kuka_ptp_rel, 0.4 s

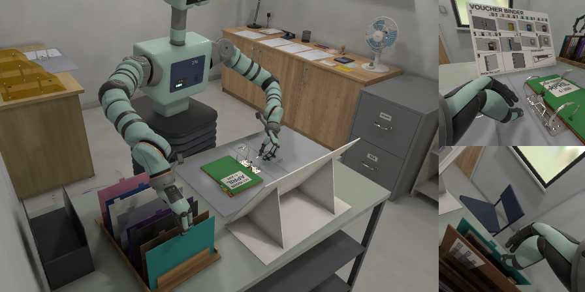R joints 91 70 -95 44 128 -52 10, 666 -518 983, -1 0 -100, 99 -12 -1, 14, tips 13 26 104, 18 53 105, 3 53 106. L joints 39 50 -48 107 63 -37 72, 487 68 838, -12 -70 -70, -99 17 0, 13, tips 13 -26 105, 18 -52 105, 4 -53 105. Torso joints 229. Base. Camera 1146 -902 1601, -58 62 -53, 72 70 3

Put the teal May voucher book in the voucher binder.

R: PTP_REL {A1 -1.06, A2 -0.64, A3 0.45, A4 -0.85, A5 0.10, A6 0.66, A7 -0.77}
R: GRIP(14.0)
L: PTP_REL {A1 0.06, A2 -0.05, A3 -0.04, A4 -0.11, A5 0.05, A6 0.00, A7 -0.04}
L: GRIP(13.9)
